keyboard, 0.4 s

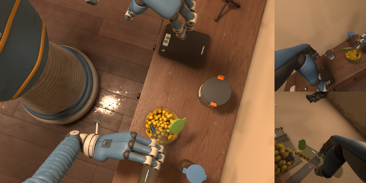R 53 968 -92, 85 32 -42, 45 -85 27, 54, tips 27 32 198, 37 111 200, 7 112 199, -22 114 193. L 51 761 342, 0 100 0, -95 0 31, 154, tips 26 17 196, 37 -167 198, 7 -168 200, -22 -169 194. Camera 1159, -1 99 16, 100 1 0

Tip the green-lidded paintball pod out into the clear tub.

R> x14
